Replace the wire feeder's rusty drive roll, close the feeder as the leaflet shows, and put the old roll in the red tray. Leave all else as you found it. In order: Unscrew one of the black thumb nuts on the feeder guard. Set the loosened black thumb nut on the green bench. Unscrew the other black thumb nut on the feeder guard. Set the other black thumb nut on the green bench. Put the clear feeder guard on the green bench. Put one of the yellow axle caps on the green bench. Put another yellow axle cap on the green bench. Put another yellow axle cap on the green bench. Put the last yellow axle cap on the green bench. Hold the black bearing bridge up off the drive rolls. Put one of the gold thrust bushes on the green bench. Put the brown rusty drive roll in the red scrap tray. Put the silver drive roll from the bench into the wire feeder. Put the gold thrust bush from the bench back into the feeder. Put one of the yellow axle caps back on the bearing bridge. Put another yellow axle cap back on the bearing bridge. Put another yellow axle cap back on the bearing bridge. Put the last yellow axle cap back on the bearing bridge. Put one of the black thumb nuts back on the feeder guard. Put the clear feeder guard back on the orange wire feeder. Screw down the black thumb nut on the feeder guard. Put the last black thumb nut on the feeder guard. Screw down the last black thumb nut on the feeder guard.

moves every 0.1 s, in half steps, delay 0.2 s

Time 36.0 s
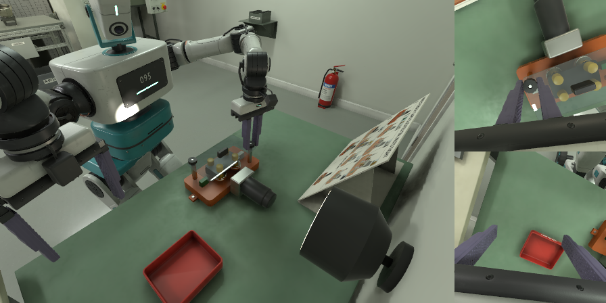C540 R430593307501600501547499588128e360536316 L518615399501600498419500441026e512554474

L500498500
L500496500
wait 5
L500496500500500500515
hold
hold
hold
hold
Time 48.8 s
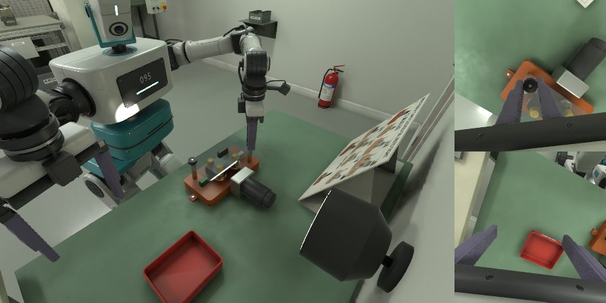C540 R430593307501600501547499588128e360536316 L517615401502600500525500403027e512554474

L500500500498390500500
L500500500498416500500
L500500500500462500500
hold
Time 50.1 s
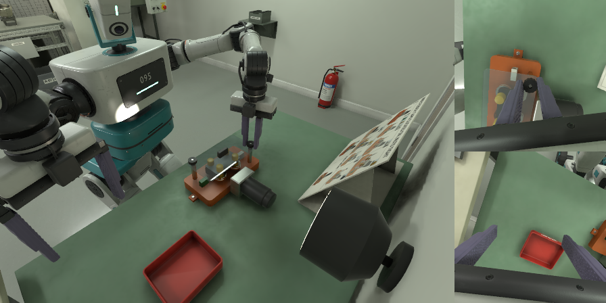C540 R430593307501600501547499588128e360536316 L515615401501600501592499460027e511552474

hold
hold
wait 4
L500500500500526500500
L500500500500574500500
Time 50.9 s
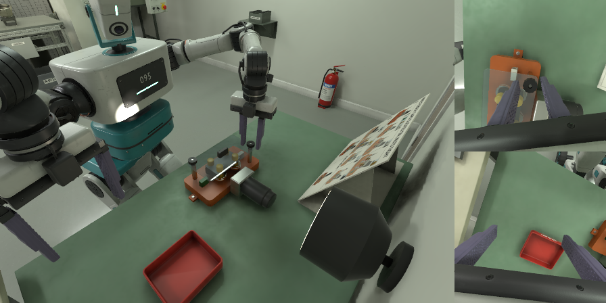C540 R430593307501600501547499588128e360536316 L515615401501600501592500460042e511552474

L500500500500606500500
L500500500500616500500
L500500500500616500500
L500500500500616500500
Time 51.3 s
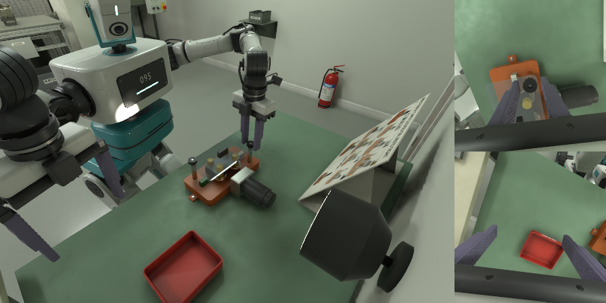C540 R430593307501600501547499588128e360536316 L516614401502600501553500415042e512555474

L500500500500616498500
L500502502500616498500
L500500500500618500500
L502500500500618500500
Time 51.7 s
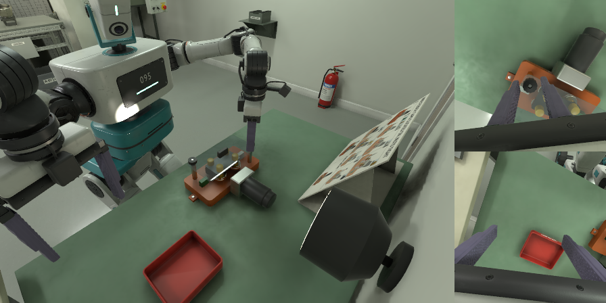C540 R430593307501600501547499588128e360536316 L518615400502600499467500405042e513557474

L500500498500616500500
L498500500500616500500
L500500500500616500500
L500500500500616500500
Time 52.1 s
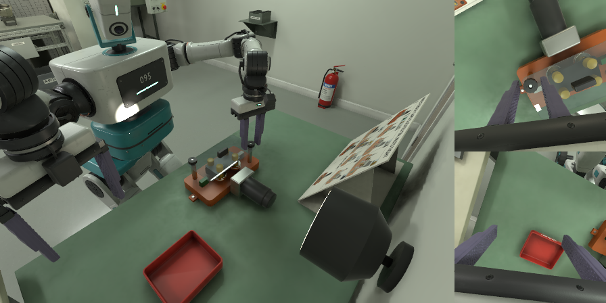C540 R430593307501600501547499588128e360536316 L518614398500600498406500467042e513560474

L500500500500590500500
L500500500500542500500
hold
hold
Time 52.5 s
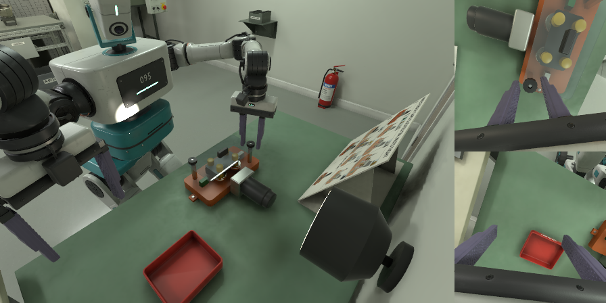C540 R430593307501600501547499588128e360536316 L517615397499600498408500539042e513561474

hold
hold
L500500500500500500497
hold
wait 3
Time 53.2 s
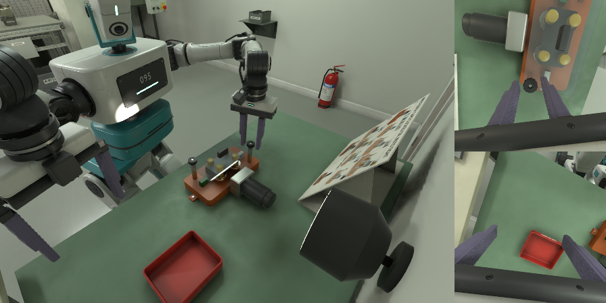C540 R430593307501600501547499588128e360536316 L517615397499600498408500540042e513561474

L500500500500500500497
hold
L500500500500500500497
hold
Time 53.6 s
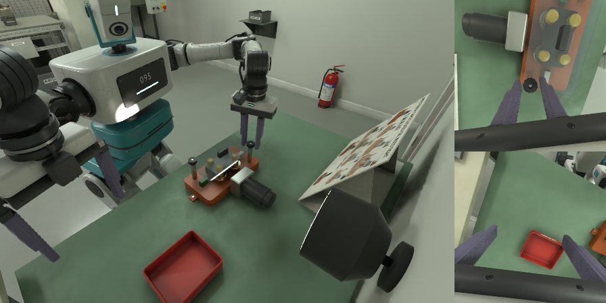C540 R430593307501600501547499588128e360536316 L517615397499600498408500540036e513561474

L498500500500500500497
hold
L500500500500500500497
hold
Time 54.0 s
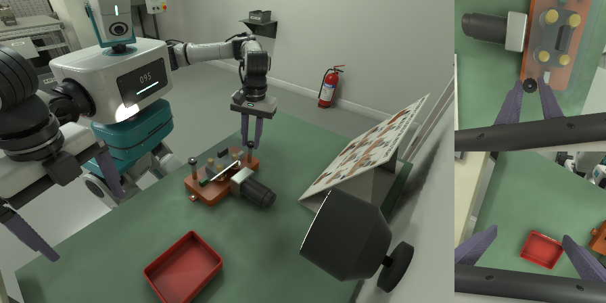C540 R430593307501600501547499588128e360536316 L517615397499600498408500540030e513561474

L500500500500500500497
hold
L500500500500500500497
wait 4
L500500500500474500500
L500500500500430500500
L500500500500402500500
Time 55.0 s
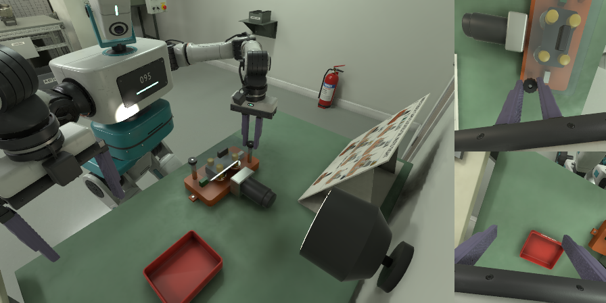C540 R430593307501600501547499588128e360536316 L517615397499600498405500532027e513561474

L500500500500394500500
L500500500500392500500
L500500500500390500500
L500500500500390500500
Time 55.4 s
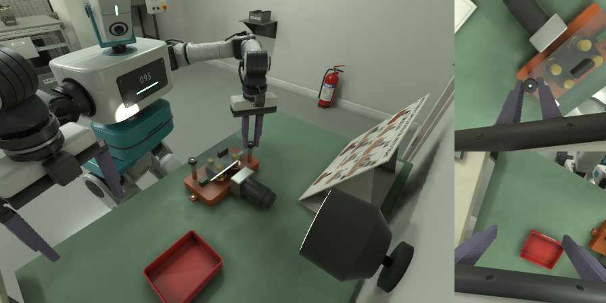C540 R430593307501600501547499588128e360536316 L518614398501600498410500456027e513560474

L500500500500392500500
L500500500500392500500
L500500500500390500500
L500500500500390500500
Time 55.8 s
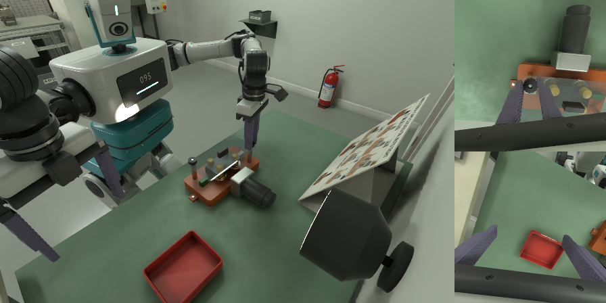C540 R430593307501600501547499588128e360536316 L518614400502600499473500404027e513558474

L500500500500392500500
L500500500500392500500
L500500500498392500500
L500500500498392500500
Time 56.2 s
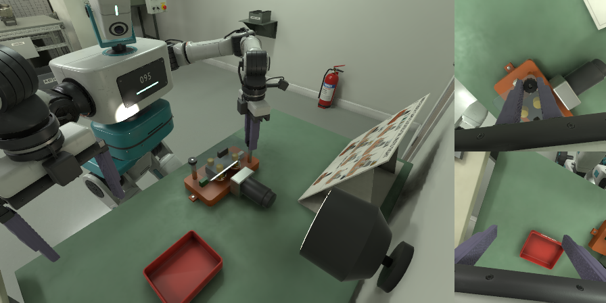C540 R430593307501600501547499588128e360536316 L516614401502600501554500416027e512557474

L500500500500416502500
L500500500500460500500
L500500500500490500500
hold
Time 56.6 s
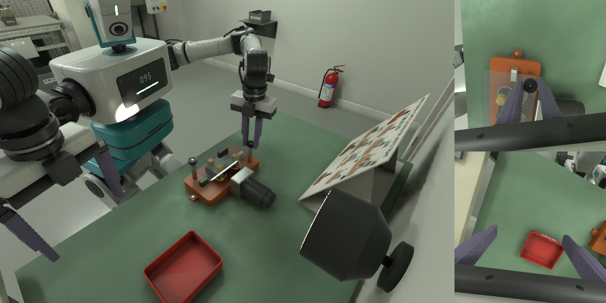C540 R430593307501600501547499588128e360536316 L515614401501600501592499460027e512555474

hold
L500496500500500500500
hold
hold
L500500500500500500515
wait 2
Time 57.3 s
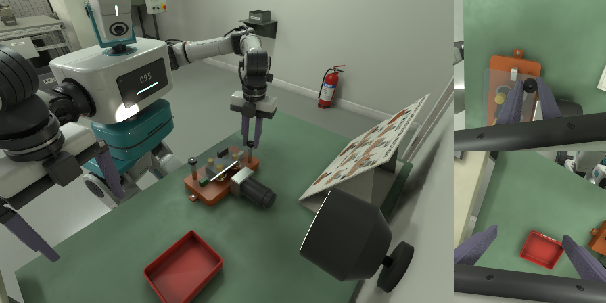C540 R430593307501600501547499588128e360536316 L515614401501600501592499461027e512555474

hold
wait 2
L500500500500526500500
L500500500500574500500
L500500500500606500500
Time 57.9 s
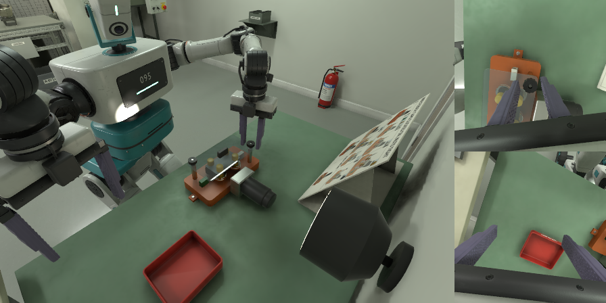C540 R430593307501600501547499588128e360536316 L515614401501600501591500458042e512556474

L500500500500616500500
L500500500500616500500
L500502500500616500500
L500500500500618500500
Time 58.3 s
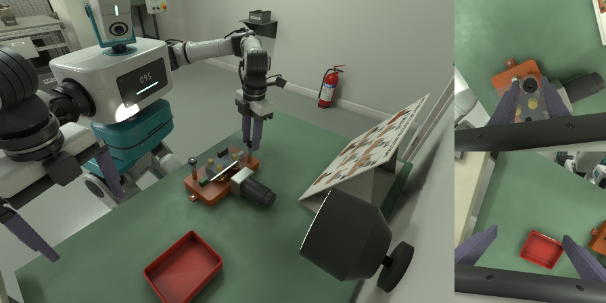C540 R430593307501600501547499588128e360536316 L517614401502600500533500406042e513558474

L500500500500616498500
L500500500500616498500
L500500500500616500500
L500500500500616500500
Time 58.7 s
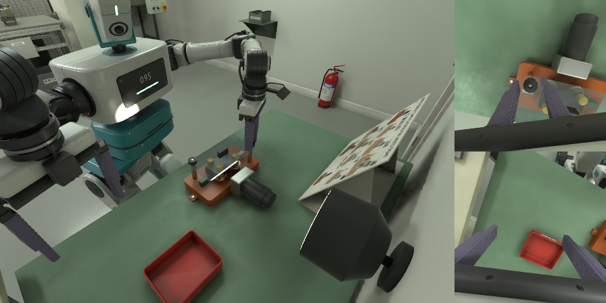C540 R430593307501600501547499588128e360536316 L518614400502600499447500415042e513560474

L500500500500616500500
L500500498500616500500
L500500498500616500500
L500500500500590500500
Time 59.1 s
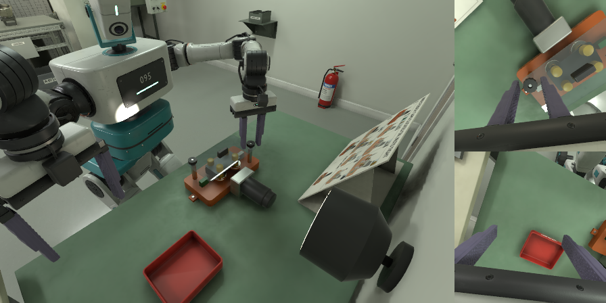C540 R430593307501600501547499588128e360536316 L518614398500600498401500488042e513562474

L500500500500542500500
L500500500500510500500
hold
L500500502
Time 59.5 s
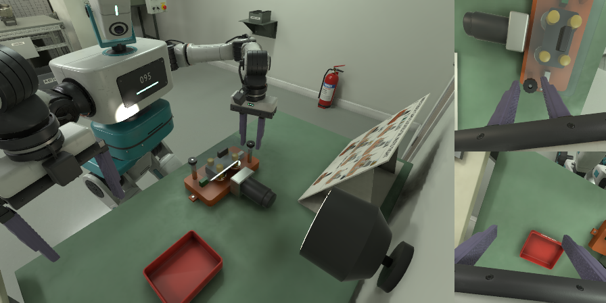C540 R430593307501600501547499588128e360536316 L517614397499600498408500539042e513563473

hold
hold
hold
L500500500500500500497
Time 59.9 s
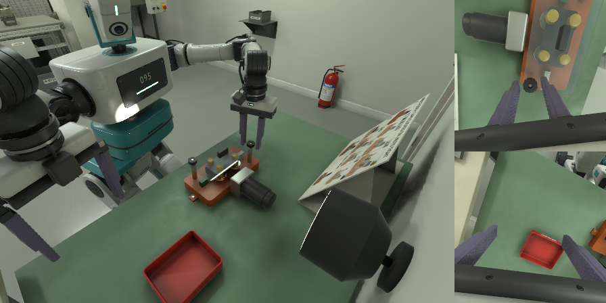C540 R430593307501600501547499588128e360536316 L517614397499600498408500539042e513563474

hold
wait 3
L500500500500500500497
hold
L500500500500500500497
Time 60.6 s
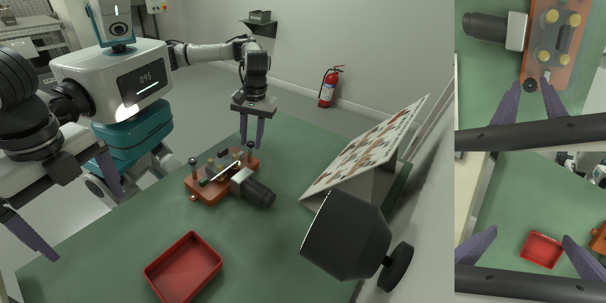C540 R430593307501600501547499588128e360536316 L517614397499600498408500539036e513563474

hold
L500500500500500500497
hold
L500500500500500500497
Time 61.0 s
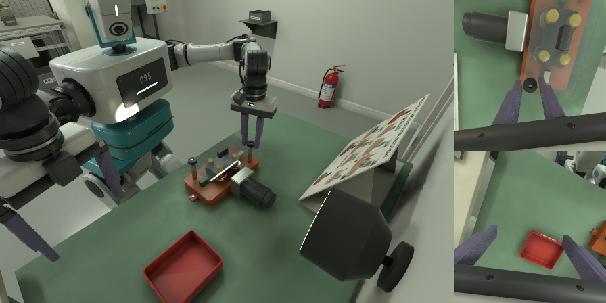C540 R430593307501600501547499588128e360536316 L517614397499600498408500539030e513563474

hold
L500500500500500500497
hold
hold
L500500500500500500497
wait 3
L498500500500476500500
L498500500500430500500
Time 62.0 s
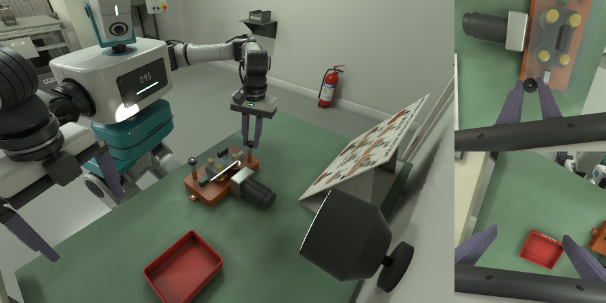C540 R430593307501600501547499588128e360536316 L517614397499600498408500539027e513563474

L498500500500400500500
L500500500500392500500
L500500498500392500500
L500500498500392500500
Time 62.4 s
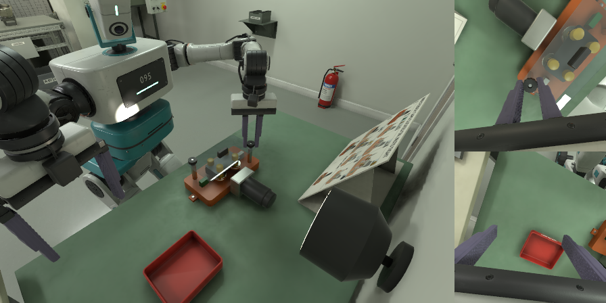C540 R430593307501600501547499588128e360536316 L518614398501600498403500474027e513562474

L500500498500392500500
L500500500500390500500
L500500500498390500500
L500500500500392500500
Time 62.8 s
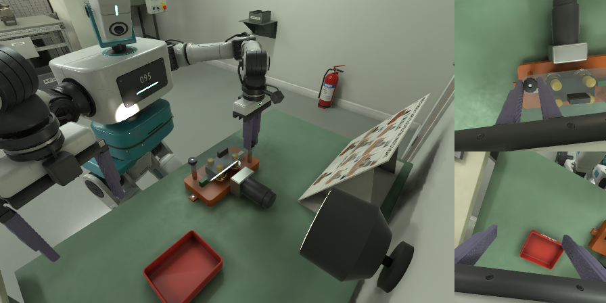C540 R430593307501600501547499588128e360536316 L518614400502600499454500411027e513561474

L500500500500392500500
L500500500500392500500
L500500500500392500500
L500500500500390500500
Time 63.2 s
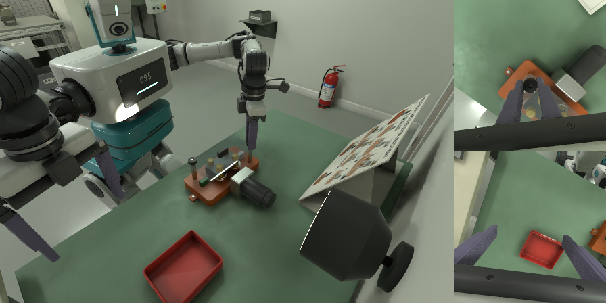C540 R430593307501600501547499588128e360536316 L516614401502600501535500406027e513559473

L500500500498390500500
L500500500498416500500
L500500500500462500500
hold
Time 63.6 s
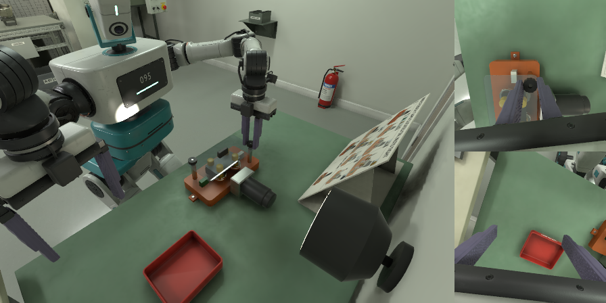C540 R430593307501600501547499588128e360536316 L515614401501600501590499457027e513558474

hold
L500498500500500500500
L500496500
hold
hold
L500500500500500500515
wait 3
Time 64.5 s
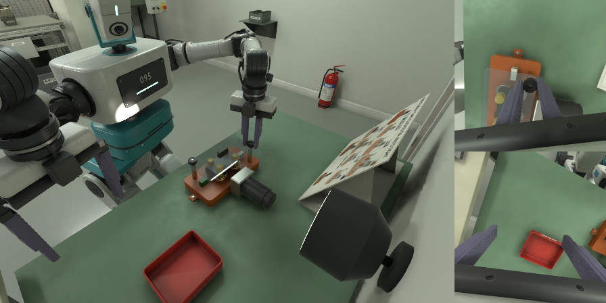C540 R430593307501600501547499588128e360536316 L515614401501600501592499460027e513558474

hold
hold
hold
L500500500500522500500
L500500500500570500500
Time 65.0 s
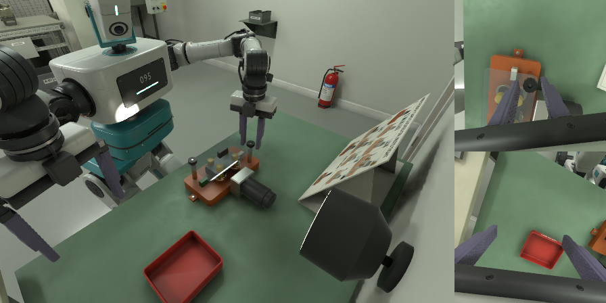C540 R430593307501600501547499588128e360536316 L515614401501600501592499460042e513558474

L500500500500604500500
L500500502500614500500
L500500502500616500500
L500500500500616500500
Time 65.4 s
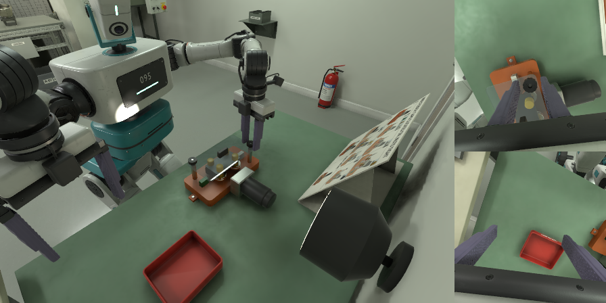C540 R430593307501600501547499588128e360536316 L516614401502600500546500411042e513560474

L502502498500616498500
L500500498500618498500
L500500500500618500500
L500500500500616500500
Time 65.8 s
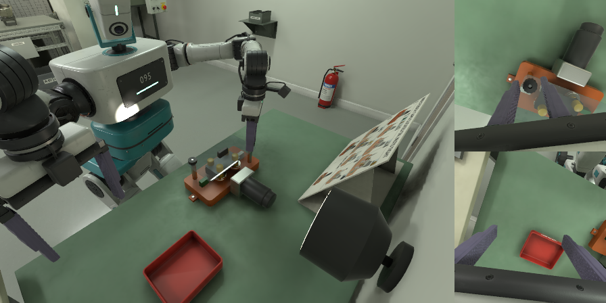C540 R430593307501600501547499588128e360536316 L518614400502600499459500409042e513561474

L500500500500616500500
L500500500500616500500
L500500500500616500500
L500500502500616500500
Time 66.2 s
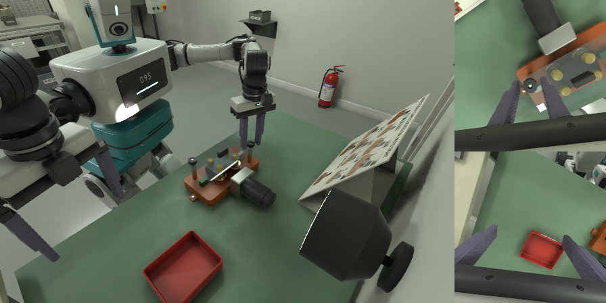C540 R430593307501600501547499588128e360536316 L518614398500600498403500475042e513563473

L500500500500594500500
L500500500500548500500
hold
hold
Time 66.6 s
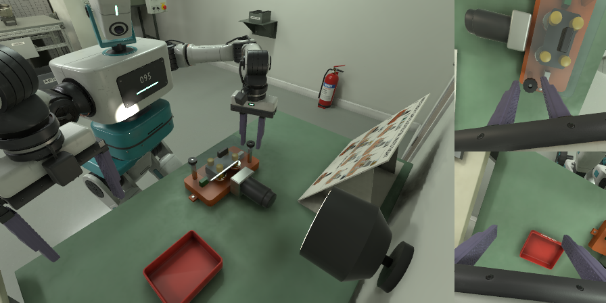C540 R430593307501600501547499588128e360536316 L517614397499600498408500540042e513564473

hold
hold
L500500500500500500497
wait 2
L500500500500500500497
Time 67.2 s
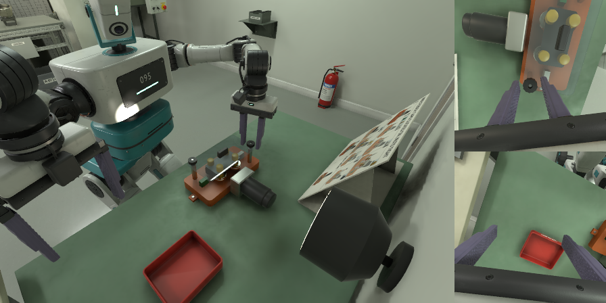C540 R430593307501600501547499588128e360536316 L517614397499600498408500540042e513564473

hold
L500500500500500500497
hold
L500500500500500500497
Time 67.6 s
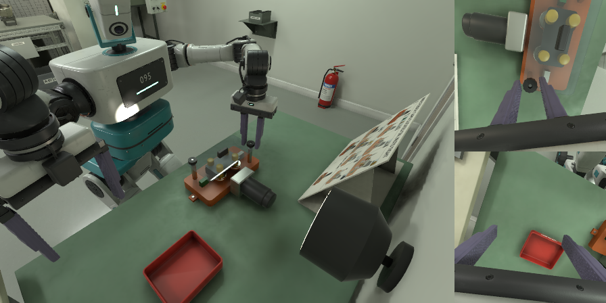C540 R430593307501600501547499588128e360536316 L517614397499600498408500540033e513564473

hold
L500500500500500500497
hold
L500500500500500500497
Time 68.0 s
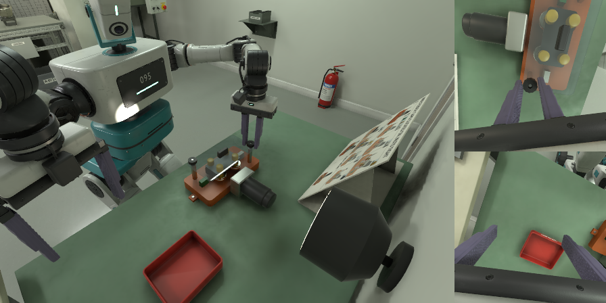C540 R430593307501600501547499588128e360536316 L517614397499600498408500540027e513564473

hold
hold
L500500500500498500497
hold
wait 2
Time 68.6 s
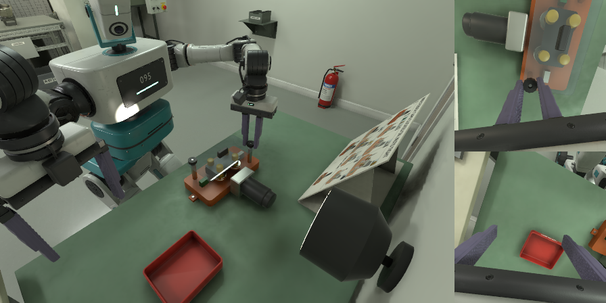C540 R430593307501600501547499588128e360536316 L517614397499600498408500539027e513564473

L500500500500480500500
L500500500500436500500
L500500500500404500500
L500500500500392500500
L500500500500390500500
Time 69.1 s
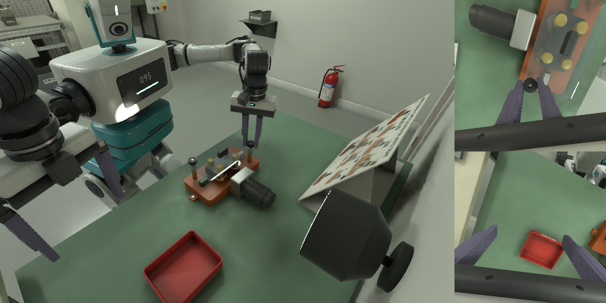C540 R430593307501600501547499588128e360536316 L517614397500600498400500508026e513564473

L500500500500392500500
L500500500500392500500
L500500500500390500500
L500500500500390500500
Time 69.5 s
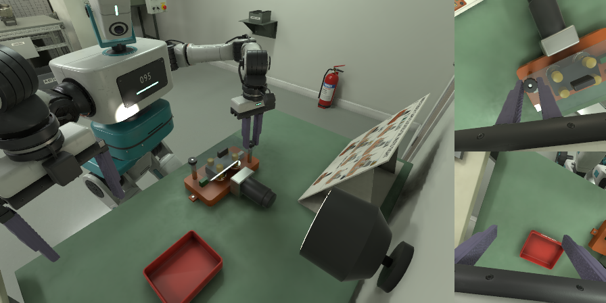C540 R430593307501600501547499588128e360536316 L518614399501600498427500431026e513563473

L500500500500392500500
L500500500500392500500
L500500500500392500500
L500500500500392500500
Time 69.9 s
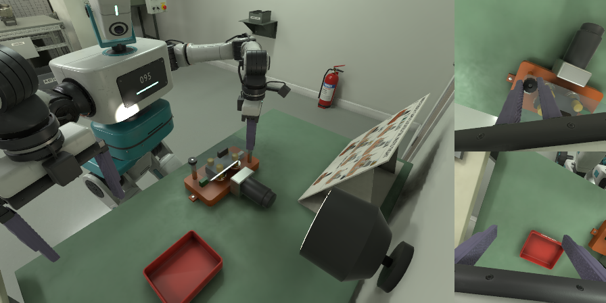C540 R430593307501600501547499588128e360536316 L517614401502600500502500400026e513561473

L500500500500390500500
L500500500498390500500
L500500500500412500500
L500500500500456500500
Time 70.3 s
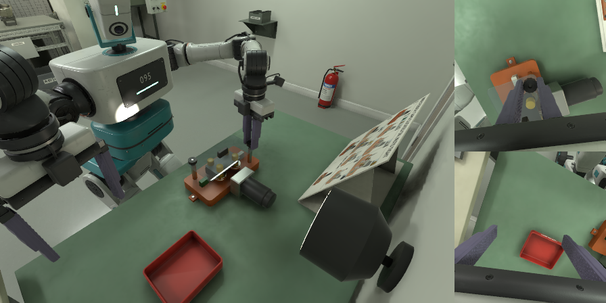C540 R430593307501600501547499588128e360536316 L515614401502600501576499435027e513560474

hold
hold
L500498500500500500500
L500496500
